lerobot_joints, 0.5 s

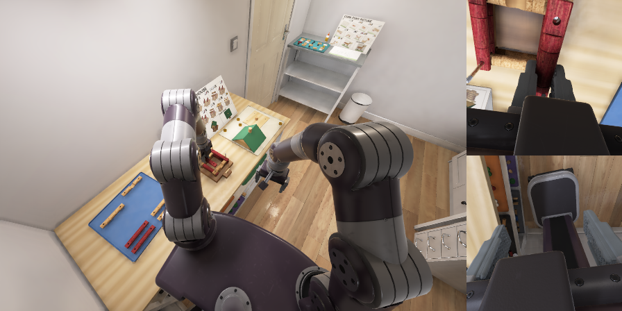R joints -38 24 16 109 0 31 38, 349 34 250, 0 0 -100, 0 -100 0, 94. L joints 32 34 38 84 1 24 -132, 397 397 140, 0 0 -100, -99 17 -1, 21. Torso joints 874. Base. Head 26 55. Camera 8 35 889, 52 25 -82, 44 -90 0
{"right_j1.pos": -37.6, "right_j2.pos": 24.2, "right_j3.pos": 16.5, "right_j4.pos": 108.6, "right_j5.pos": -0.1, "right_j6.pos": 30.7, "right_j7.pos": 37.6, "right_grip.pos": 100, "left_j1.pos": 31.9, "left_j2.pos": 33.7, "left_j3.pos": 37.7, "left_j4.pos": 84.3, "left_j5.pos": 0.9, "left_j6.pos": 24.1, "left_j7.pos": -132.2, "left_grip.pos": 22, "t1.pos": 873.9, "forward.pos": 0.0, "left.pos": 0.0, "turn_left.pos": 0.0, "pan.pos": 26.3, "tilt.pos": 54.7}

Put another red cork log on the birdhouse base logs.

{"right_j1.pos": -37.6, "right_j2.pos": 24.2, "right_j3.pos": 16.5, "right_j4.pos": 108.7, "right_j5.pos": 0.0, "right_j6.pos": 30.7, "right_j7.pos": 37.6, "right_grip.pos": 100, "left_j1.pos": 31.8, "left_j2.pos": 35.2, "left_j3.pos": 38.2, "left_j4.pos": 83.5, "left_j5.pos": 0.5, "left_j6.pos": 22.8, "left_j7.pos": -131.8, "left_grip.pos": 19, "t1.pos": 873.9, "forward.pos": 0.0, "left.pos": -0.1, "turn_left.pos": 0.0, "pan.pos": 26.3, "tilt.pos": 54.7}
